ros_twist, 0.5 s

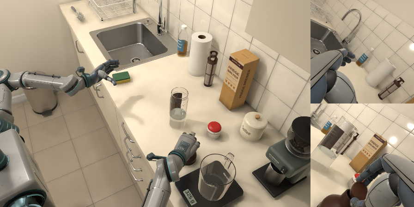R 647 -222 107, 49 21 -85, 78 34 53, 31, tips 15 24 122, 24 69 123, 6 71 123, -8 29 67, -17 31 59. L 599 219 213, 81 -56 -15, -57 -82 0, 93, tips 15 34 107, 21 -127 102, 4 -128 106, -12 -128 103, -31 -122 80. Camera 217 -614 916, 41 58 -71, 81 -58 0

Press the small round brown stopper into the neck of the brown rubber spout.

right_twist: {linear: {x: 0.007, y: 0.006, z: 0.012}, angular: {x: -0.07, y: 0.41, z: -0.34}}
right_gripper: {position: 0.016}
right_thumb: {thumb_x: 0.000, thumb_y: 0.000, thumb_z: 0.000}
right_index: {index_x: 0.000, index_y: 0.000, index_z: 0.000}
right_middle: {middle_x: 0.000, middle_y: 0.000, middle_z: 0.000}
right_ring: {ring_x: 0.000, ring_y: 0.002, ring_z: -0.002}
right_little: {little_x: 0.000, little_y: 0.000, little_z: 0.000}
left_twist: {linear: {x: 0.000, y: 0.000, z: 0.000}, angular: {x: 0.00, y: 0.00, z: 0.00}}
left_gripper: {position: 0.093}
left_thumb: {thumb_x: 0.000, thumb_y: 0.000, thumb_z: 0.000}
left_index: {index_x: 0.000, index_y: 0.000, index_z: 0.000}
left_middle: {middle_x: 0.000, middle_y: 0.000, middle_z: 0.000}
left_ring: {ring_x: 0.000, ring_y: 0.000, ring_z: 0.000}
left_little: {little_x: 0.000, little_y: 0.000, little_z: 0.000}
